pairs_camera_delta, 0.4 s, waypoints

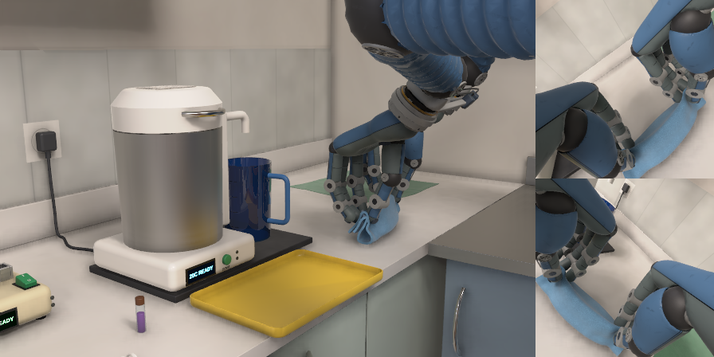R 271 27 1332, -4 97 23, -97 -9 20, 0, tips 28 59 199, 38 86 201, 7 84 200, -22 81 194. L 195 61 1183, -4 97 23, 75 19 -63, 1, tips 27 -59 198, 37 -87 200, 6 -85 200, -22 -81 194. Camera 371, -1 -98 -21

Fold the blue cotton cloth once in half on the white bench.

R: position x=-5 y=+21 z=+7 rotation rx=-0.9 ry=+0.4 rz=-2.1 grip=-1 thumb thumb_x=+2 thumb_y=+26 thumb_z=-9 index index_x=-2 index_y=-17 index_z=-7 middle middle_x=+0 middle_y=-7 middle_z=-3 ring ring_x=+0 ring_y=+0 ring_z=+0 | L: position x=-5 y=+19 z=+8 rotation rx=-1.0 ry=+0.4 rz=-1.8 grip=-1 thumb thumb_x=+2 thumb_y=-24 thumb_z=-8 index index_x=-1 index_y=+16 index_z=-6 middle middle_x=+1 middle_y=+8 middle_z=-4 ring ring_x=+0 ring_y=-1 ring_z=+0
